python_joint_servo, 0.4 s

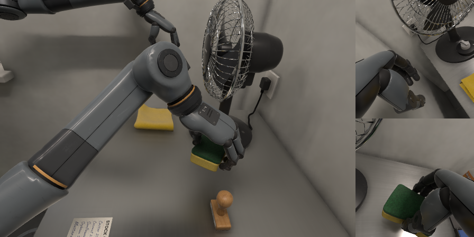R joints 4 34 11 111 3 -93 72, 512 -519 103, 21 5 -98, 31 -95 2, 50, tips 17 12 124, 26 79 125, 6 79 124, -15 75 122. L joints 84 3 -47 43 59 -64 5, 711 -159 201, 1 0 -100, -70 71 -1, 30, tips 17 -24 123, 26 -70 125, 6 -70 124, -15 -70 121. Torso joints 727. Camera 192 -670 403, 65 53 -55, 66 -75 6
right.servo_j([0.063, 0.597, 0.187, 1.931, 0.052, -1.631, 1.252])
right.gripper.move(0.050)
right.move_thumb(0.017, 0.012, 0.124)
right.move_index(0.026, 0.079, 0.125)
right.move_middle(0.006, 0.079, 0.124)
right.move_ring(-0.015, 0.075, 0.122)
left.servo_j([1.460, 0.045, -0.813, 0.754, 1.024, -1.113, 0.095])
left.gripper.move(0.030)
left.move_thumb(0.017, -0.024, 0.123)
left.move_index(0.026, -0.070, 0.125)
left.move_middle(0.006, -0.070, 0.124)
left.move_ring(-0.015, -0.070, 0.121)
torso.move(0.727)

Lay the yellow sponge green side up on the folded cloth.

right.servo_j([0.055, 0.531, 0.016, 2.105, 0.003, -1.717, 1.273])
right.gripper.move(0.035)
right.move_thumb(0.017, 0.017, 0.124)
right.move_index(0.026, 0.077, 0.125)
right.move_middle(0.006, 0.078, 0.124)
right.move_ring(-0.015, 0.073, 0.121)
left.servo_j([1.460, 0.044, -0.813, 0.752, 1.023, -1.111, 0.094])
left.move_thumb(0.017, -0.023, 0.123)
left.move_index(0.026, -0.071, 0.125)
left.move_middle(0.006, -0.071, 0.124)
left.move_ring(-0.015, -0.071, 0.121)
